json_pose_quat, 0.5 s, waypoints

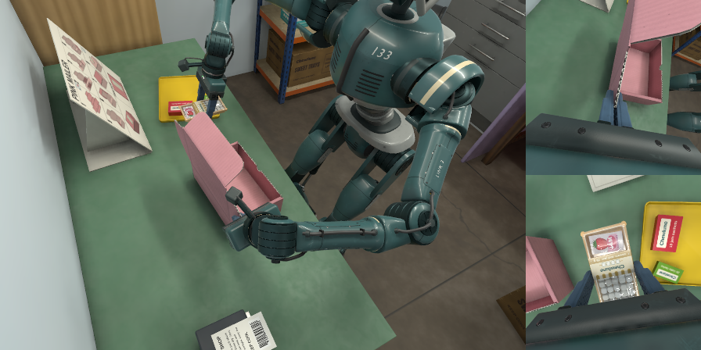R 438 -268 118, 25 -3 -97, -11 -99 0, 68. L 565 161 166, -5 -67 -74, -100 0 7, 3. Base. Camera 767 487 823, -38 -49 -79, -84 54 7
{"right": {"position": [0.438, -0.268, 0.118], "rotation": [0.010, 0.990, -0.057, 0.129], "gripper": 0.068}, "left": {"position": [0.565, 0.161, 0.166], "rotation": [0.275, 0.670, -0.650, 0.230], "gripper": 0.003}, "base": [0.000, 0.000, 0.000]}

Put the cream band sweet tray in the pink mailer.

{"right": {"position": [0.464, -0.068, 0.120], "rotation": [0.001, 0.992, -0.002, 0.128], "gripper": 0.064}, "left": {"position": [0.565, 0.162, 0.167], "rotation": [0.276, 0.671, -0.649, 0.230], "gripper": 0.004}}
